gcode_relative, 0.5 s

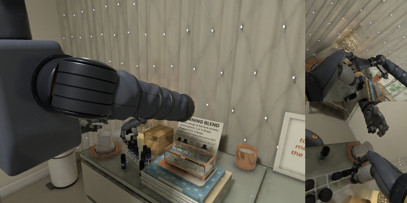R 496 68 72, 5 5 -100, -49 87 2, 12, tips 15 31 124, 24 57 126, 6 60 126, -10 43 56, -22 42 51. L 395 143 189, 44 -90 -5, -90 -44 0, 50, tips 15 -14 124, 24 -79 126, 7 -79 126, -10 -40 66, -21 -39 59. Base. Camera -145 -527 545, 78 55 -28, 57 -82 -1

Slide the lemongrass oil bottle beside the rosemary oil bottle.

T1 G91 G1 X-0.4 Y-0.4 Z-0.1 A0.0 B0.0 C0.0 S22.0
T1 M100 (thumb) -2.0 -20.8 5.2
T1 M100 (index) 2.0 14.5 3.3
T1 M100 (middle) 0.8 13.4 4.1
T2 G91 G1 X0.0 Y0.0 Z0.0 A0.0 B0.0 C0.0 S50.1
